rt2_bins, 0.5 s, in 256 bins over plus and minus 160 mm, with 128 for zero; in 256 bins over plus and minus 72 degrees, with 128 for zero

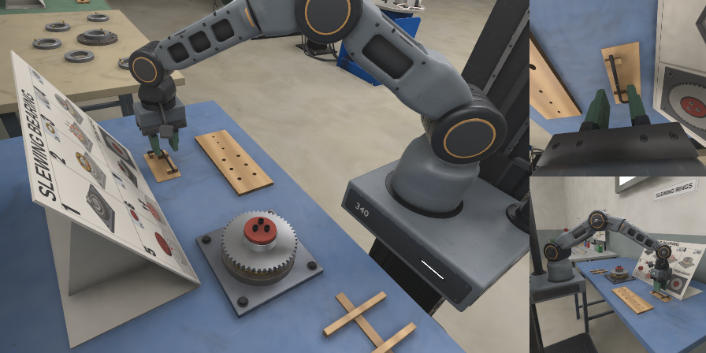R 475 -405 53, 1 0 -100, 100 -3 1, 30. Base. Camera 652 214 482, -47 -61 -63, -83 55 8

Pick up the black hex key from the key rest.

0 129 133 106 128 128 127 206 128 128 128
